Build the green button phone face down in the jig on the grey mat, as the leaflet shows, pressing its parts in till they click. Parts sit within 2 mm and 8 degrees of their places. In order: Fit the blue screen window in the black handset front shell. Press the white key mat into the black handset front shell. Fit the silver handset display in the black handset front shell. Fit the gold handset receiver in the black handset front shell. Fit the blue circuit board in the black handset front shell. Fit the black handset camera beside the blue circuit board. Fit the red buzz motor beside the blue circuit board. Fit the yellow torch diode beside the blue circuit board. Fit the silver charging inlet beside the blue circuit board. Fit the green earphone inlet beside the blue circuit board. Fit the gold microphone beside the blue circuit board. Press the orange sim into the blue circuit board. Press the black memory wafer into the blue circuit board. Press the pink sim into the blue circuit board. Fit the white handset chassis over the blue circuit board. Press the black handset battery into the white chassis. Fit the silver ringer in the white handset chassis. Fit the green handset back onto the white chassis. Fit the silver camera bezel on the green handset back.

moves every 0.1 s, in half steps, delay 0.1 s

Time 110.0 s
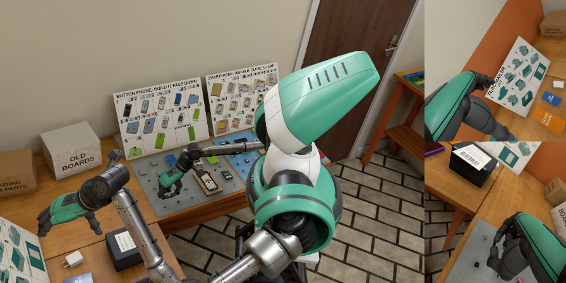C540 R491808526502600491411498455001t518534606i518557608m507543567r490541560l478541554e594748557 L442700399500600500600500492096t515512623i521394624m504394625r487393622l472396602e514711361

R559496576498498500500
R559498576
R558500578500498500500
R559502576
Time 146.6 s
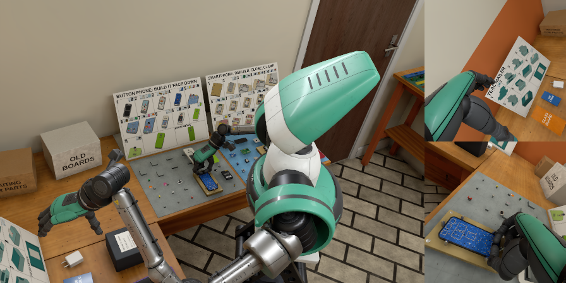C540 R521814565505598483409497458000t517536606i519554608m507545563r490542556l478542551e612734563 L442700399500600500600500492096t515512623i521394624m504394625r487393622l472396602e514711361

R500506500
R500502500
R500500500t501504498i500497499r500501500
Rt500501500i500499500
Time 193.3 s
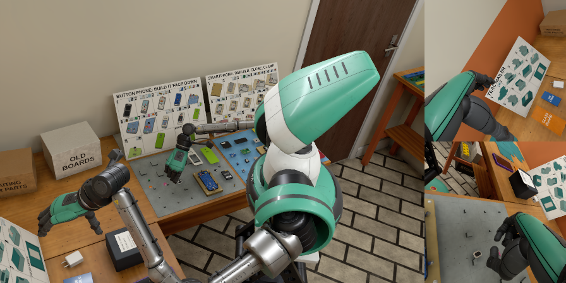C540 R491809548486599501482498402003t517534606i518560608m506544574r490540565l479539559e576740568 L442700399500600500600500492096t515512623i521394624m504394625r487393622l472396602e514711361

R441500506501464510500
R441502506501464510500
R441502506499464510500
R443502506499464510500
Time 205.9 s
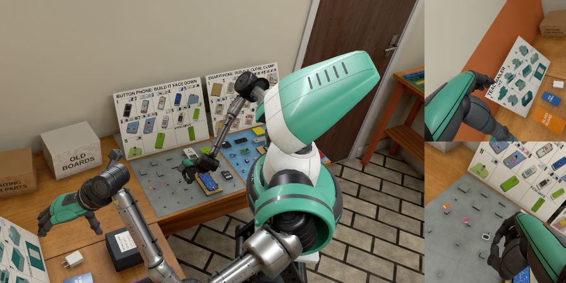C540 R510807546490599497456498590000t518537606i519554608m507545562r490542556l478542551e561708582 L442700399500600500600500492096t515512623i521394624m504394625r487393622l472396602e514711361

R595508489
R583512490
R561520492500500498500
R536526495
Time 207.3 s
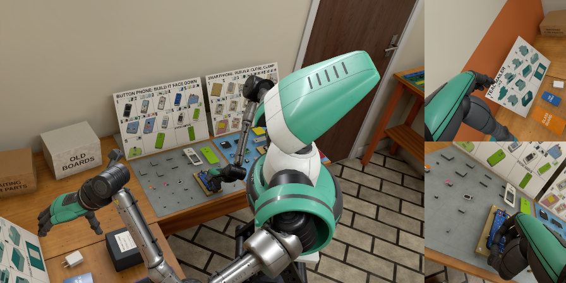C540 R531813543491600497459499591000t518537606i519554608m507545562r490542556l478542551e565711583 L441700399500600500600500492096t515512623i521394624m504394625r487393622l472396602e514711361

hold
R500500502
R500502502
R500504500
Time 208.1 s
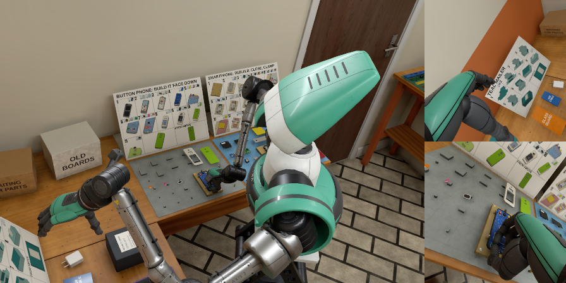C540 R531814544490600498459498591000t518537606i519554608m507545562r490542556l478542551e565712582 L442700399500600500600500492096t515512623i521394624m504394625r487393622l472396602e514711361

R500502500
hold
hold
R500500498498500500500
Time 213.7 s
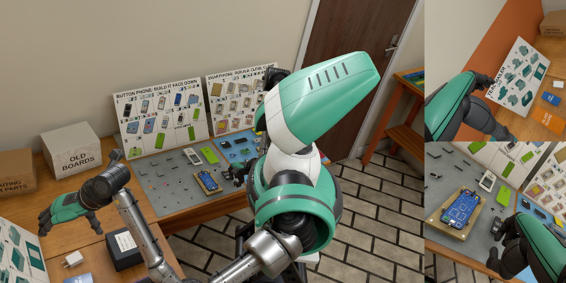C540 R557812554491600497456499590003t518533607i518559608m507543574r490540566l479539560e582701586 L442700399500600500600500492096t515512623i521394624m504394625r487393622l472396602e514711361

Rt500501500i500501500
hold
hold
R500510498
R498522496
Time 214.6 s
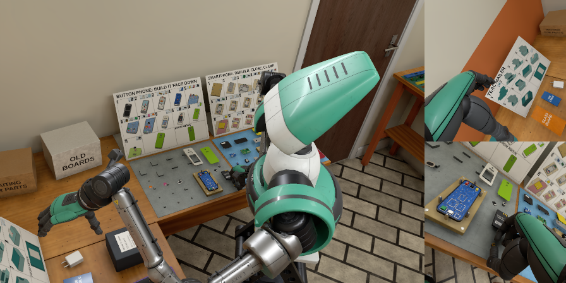C540 R557817554491600497456499590003t518534607i518560608m507544574r490540566l479539560e579705585 L441700399500600500600500492096t515512623i521394624m504394625r487393622l472396602e514711361

hold
hold
R500500498502498502500t500502500i500497500
Rt500504500i501495500
R502500500500500500500
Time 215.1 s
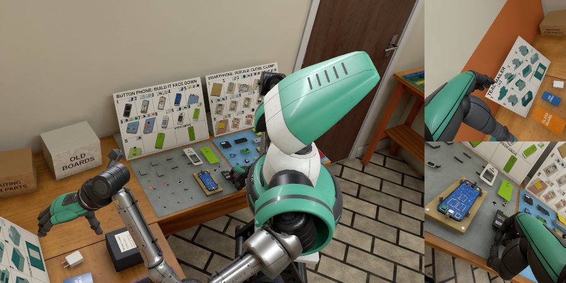C540 R557817554490599498455498590000t518536607i518558608m507544574r490540566l479539560e579706585 L442700399500600500600500492096t515512623i521394624m504394625r487393622l472396602e514711361

Rt500503500i501495500
R500498500i500495500
Rt500502500
Rt500499499i500499499
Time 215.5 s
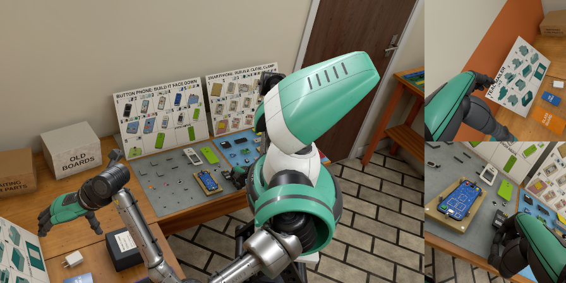C540 R557817554490599497456498590000t517538607i519553609m507543574r490540566l479539560e579705585 L442700399500600500600500492096t515512623i521394624m504394625r487393622l472396602e514711361

Rt501502498i501498498m500500499r500501499l500501499
Rt501504497i501497497m500500497r500500497l501500497
Rt501505497i501496497
R500496500i500495498m500500497r500500497l501500497
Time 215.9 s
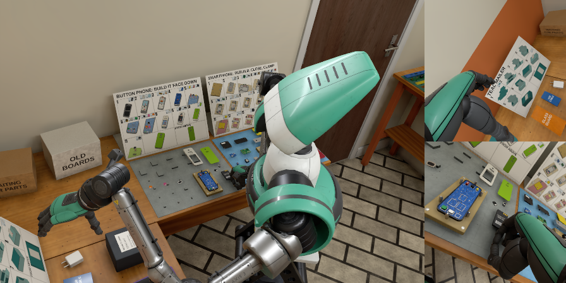C540 R557817554490599497456498590000t518537606i519553608m507544571r491540563l479539557e579705585 L442700399500600500600500492096t515512623i521394624m504394625r487393622l472396602e514711361

R500492500t500505498m500500497r500500497l501500497
R500490500m500500497
R500486500m500500497r500500497l500500498
R500482500
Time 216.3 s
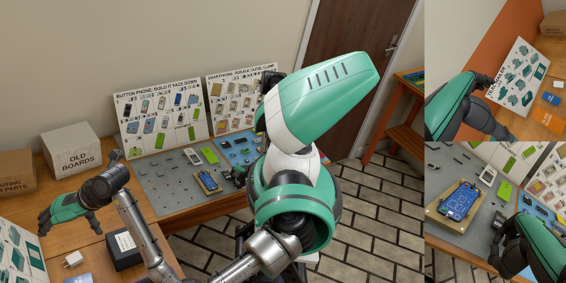C540 R557815554490599497456498590000t518537607i519553608m507544568r491540560l480539554e580704586 L442700399500600500600500492096t515512623i521394624m504394625r487393622l472396602e514711361

R500486500m500500497r499501497l500501498
hold
Rm500500497l500501498
hold
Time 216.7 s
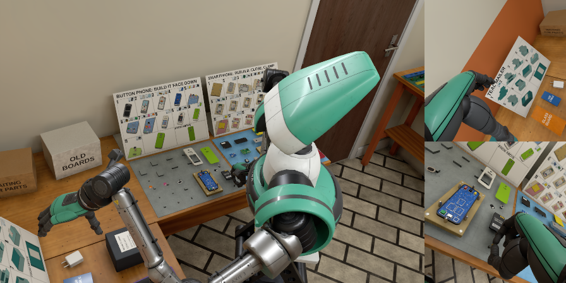C540 R557813554490599497456498590000t518537607i519553608m507544564r490540557l479540552e581702586 L442700399500600500600500492096t515512623i521394624m504394625r487393622l472396602e514711361

R498498498m500501498r500501499l500501499
R490482495
R478466492
R457468485r500502499l500501499
R437482477
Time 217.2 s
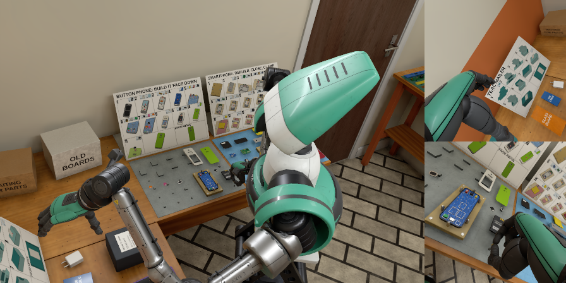C540 R555810553490600497456498590000t518537607i519553608m507545563r490541557l478541551e582700586 L442700399500600500600500492096t515512623i521394624m504394625r487393622l472396602e514711361

R426496474
R426504474
R443518480500498500500
R465528487
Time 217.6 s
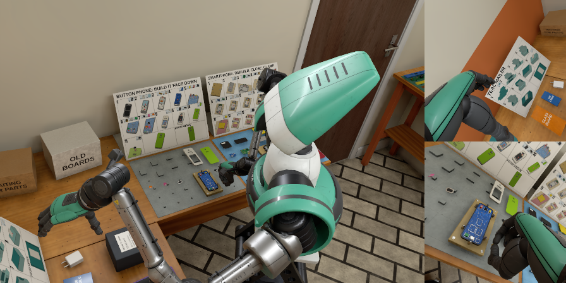C540 R540809548490599497456498590000t518537607i519553608m507545563r490543556l478542550e575706585 L441700399500600500600500492096t515512623i521394624m504394625r487393622l472396602e514711361

R484522495
hold
hold
hold
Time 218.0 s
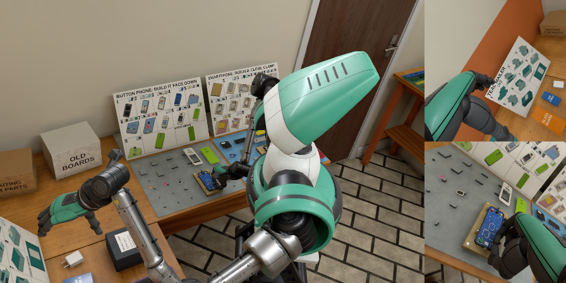C540 R537812547490599497455498589000t518537607i519553608m507545563r490543556l478542550e573708584 L442700399500600500600500492096t515512623i521394624m504394625r487393622l472396602e514711361

R502504500
R502508500
hold
R500502500
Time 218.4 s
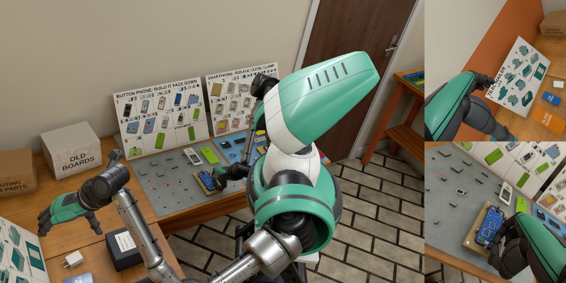C540 R537813547490599497455498589000t518537607i519553608m507545563r490543556l478542550e572709584 L442700399500600500600500492096t515512623i521394624m504394625r487393622l472396602e514711361

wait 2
R500502500
R500504500
hold
R500502500
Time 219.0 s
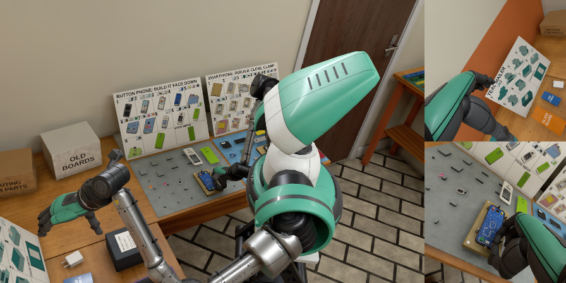C540 R537814547490599497455498589000t518537607i519553608m507545563r490543556l478542550e572709584 L442700399500600500600500492096t515512623i521394624m504394625r487393622l472396602e514711361

R500502500
hold
hold
R500502500
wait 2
R502502498
R502502500
R502504500
R500504500
R500502500
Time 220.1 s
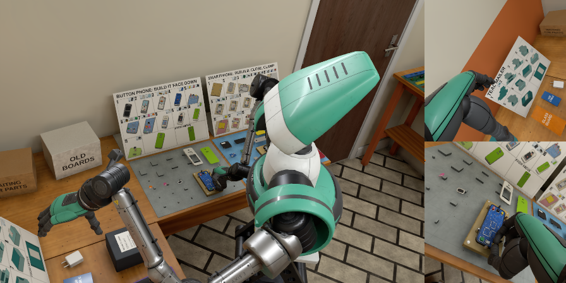C540 R537814547490599497455498589000t518537607i519553608m507545563r490543556l478542550e572710584 L442700399500600500600500492096t515512623i521394624m504394625r487393622l472396602e514711361

R500500500t500503498i501496497
Rt500501499i500499499
Rt500499500i500501500
Rt500499500i500502500
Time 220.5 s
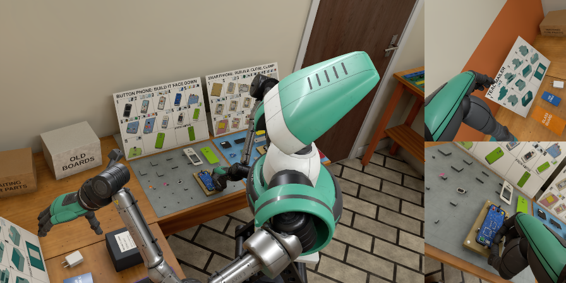C540 R537814547490599497455498589000t517537606i519553608m507545563r490543556l478542550e572710584 L442700399500600500600500492096t515512623i521394624m504394625r487393622l472396602e514711361

Rt500498500i500503500
Rt500496500i499503500
Rt500495501i499504500
Rt500496500m500500501
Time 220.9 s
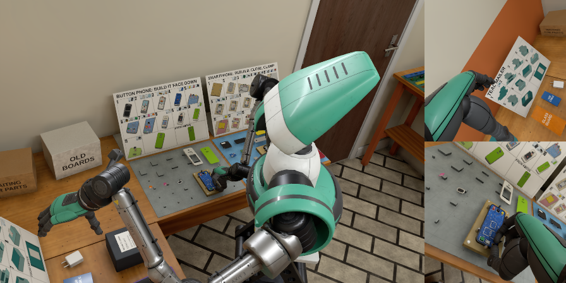C540 R537814547490599497455498589002t517534606i519557608m507545563r490543556l478542550e572710584 L442700399500600500600500492096t515512623i521394624m504394625r487393622l472396602e514711361

Rt500499500
R500496500t500502500
R500492500t500502500
R500490500i500502500m500499502r500499502l500499502
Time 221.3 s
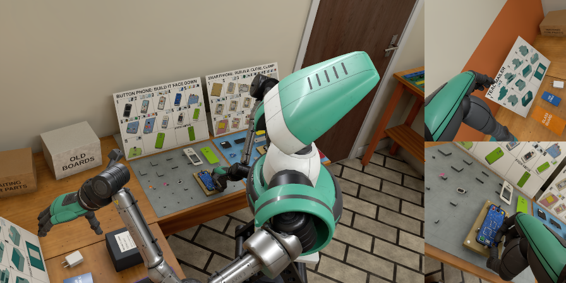C540 R537813547490599497455498589003t517534607i518558608m507545564r490543556l478542550e572709584 L442700399500600500600500492096t515512623i521394624m504394625r487393622l472396602e514711361

R500490500m500499505r500499504l500499503
Ri500501500m500500506r500497505l501498506
R500496500m499500506r500499506l500499503
Rm499500505
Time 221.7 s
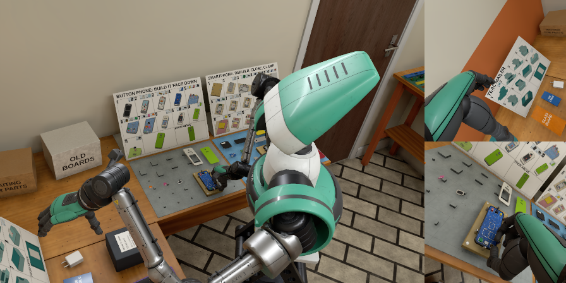C540 R537812547490599497455498589003t517534606i518560608m507544570r490540561l478540555e573708584 L442700399500600500600500492096t515512623i521394624m504394625r487393622l472396602e514711361

Rr500501503l500500502
Rt500502500i500497500m500500503r500500503l501499504
R502496500498502502500t500504500i500495500
R502492498496502506500t500504500
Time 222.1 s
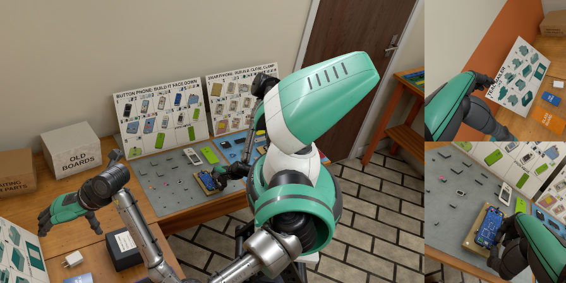C540 R537812547490599497455498590000t517536606i518558608m506543574r490541566l479539559e573708585 L442700399500600500600500492096t515512623i521394624m504394625r487393622l472396602e514711361

R502496498i501495500
R502504500t500502500i501495500
R500510500
R500512500t500503500i500497499
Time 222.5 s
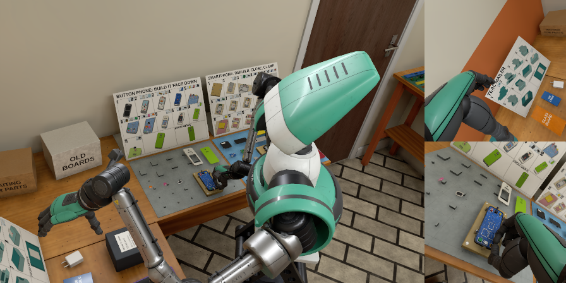C540 R537812546488599495456499590000t517539606i519552608m506543574r490541566l479539559e574708585 L442700399500600500600500492096t515512623i521394624m504394625r487393622l472396602e514711361

R500510500t500504500
R500506500t500504500
R500504500t501503497i501495497m500500499r500500499
R500506500t501509494i502489494m500500497r500500497l500501498
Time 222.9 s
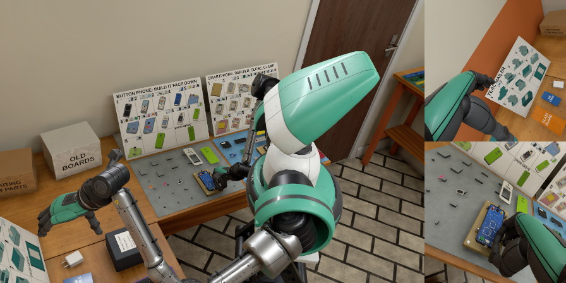C540 R537814546488599495456499590000t517541607i519552608m506544574r490541566l479539559e573709584 L442700399500600500600500492096t515512623i521394624m504394625r487393622l472396602e514711361

Rt502514490i503484489l501500497
Rt502516490m500500497r500500497l501500497
R500498500i503485490m500500497r500500497l501500498
R500492500m500500497l500500498
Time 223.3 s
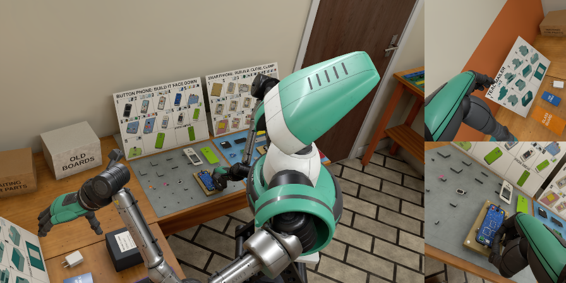C540 R537814546488599495456499590000t517541606i520550607m506544570r490541562l479539556e573709584 L442700399500600500600500492096t515512623i521394624m504394625r487393622l472396602e514711361

R500488500m500500497r500500497l500500498
R500484500i503486490
R500480500t502509494i502493494m500499500r499500500l501500500
R500478500t501496499i499508499m500500502r500500502l500500502
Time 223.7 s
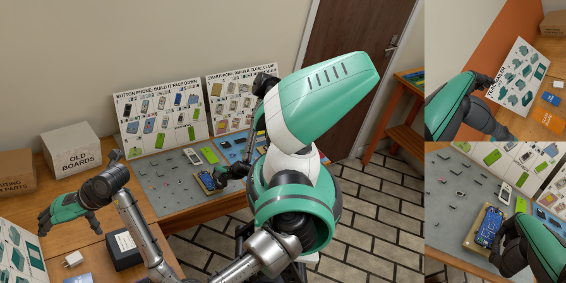C540 R537811546488599495456499590000t517541606i519550607m506543568r490540560l479539554e574707585 L442700399500600500600500492096t515512623i521394624m504394625r487393622l472396602e514711361

R500486500t500486501i498515500m500501504r500500506l499501504
Rt499484502i497518501m500501504r500500505l500500504
Rt499488501i498513501m500501503r500500504l500500503
Rt500493501m500500502
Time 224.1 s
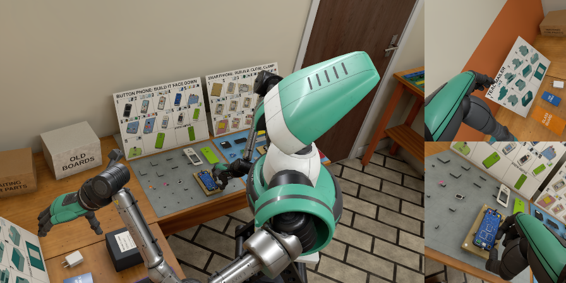C540 R537809546488599495456499590015t517526607i517568607m506544572r490540565l479539559e575706585 L442700399500600500600500492096t515512623i521394624m504394625r487393622l472396602e514711361

Rt500497499m500499502
R498498500500502500500t501504499i501496500
R488496499500506500500t500504498i500497499
R470496498500510500500t499500500i500500501
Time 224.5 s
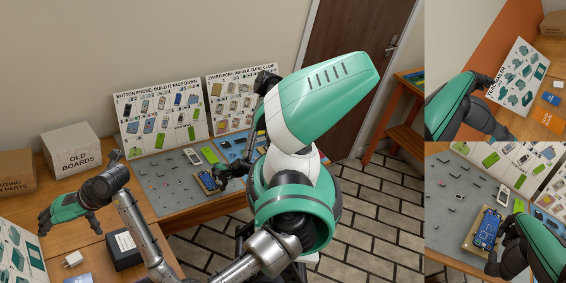C540 R536809546488599496458499591013t517527606i517567607m506543574r490540566l478539559e575706585 L442700399500600500600500492096t515512623i521394624m504394625r487393622l472396602e514711361

R444498498500514500500t500502501i500498501
R422502496500518500500t501504499i501494498m500500499r500500499l500500499
R404504497500520500500t500499500i500499500l501500500
R394504496500520500500t500500499i500498500m500501500r499500500e433528479
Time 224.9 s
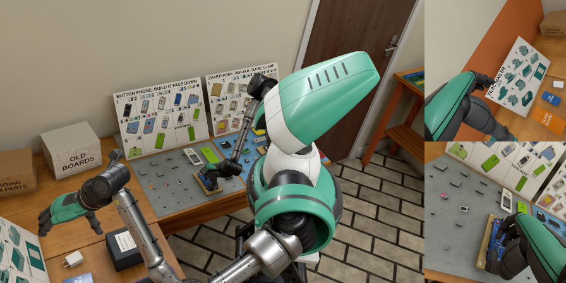C540 R522809546487599497469499595009t517529606i518563607m506543573r490540565l479539559e567711583 L442700399500600500600500492096t515512623i521394624m504394625r487393622l472396602e514711361

R388504496500520500500t501505498i501495498m500500499r500500499l500500499e428526475
R388504494500520500500t500502500i500500501m500500501r500500501l500500501
R390506494500518500500t500500501i500502501
R390506496500518500500
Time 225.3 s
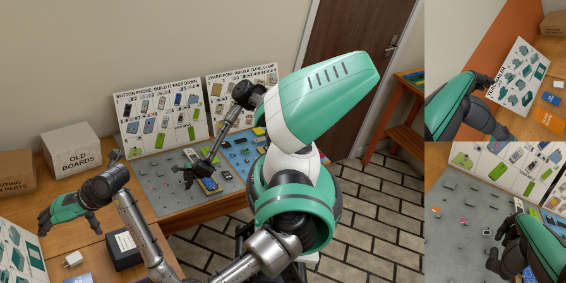C540 R499810545487599499482499598008t518530605i518563608m506543574r490540566l479539559e553717577 L441701399500600500600500492096t515512623i521394624m504394625r487393622l472396602e514711361

R388504496500520500500
R392504494500520500500e430522449
R404504495502520500500e436518447
R420508496502518502500e446518450
